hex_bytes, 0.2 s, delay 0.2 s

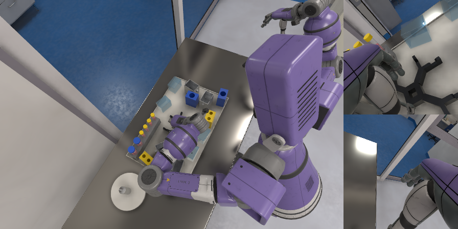R 410 747 748, 0 100 0, -56 0 83, 96, tips 15 -12 123, 21 106 124, 4 106 125, -12 107 122. L -54 960 361, 0 100 0, 88 0 -47, 56, tips 15 -12 124, 24 -82 125, 6 -82 125, -10 -41 66. Base. Camera 1030, -10 91 41, 99 11 0

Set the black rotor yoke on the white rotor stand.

8008008008008008000008008008008008008008008008008008008007F37F79198008008006AB800800800800800800800800800800800800800800800
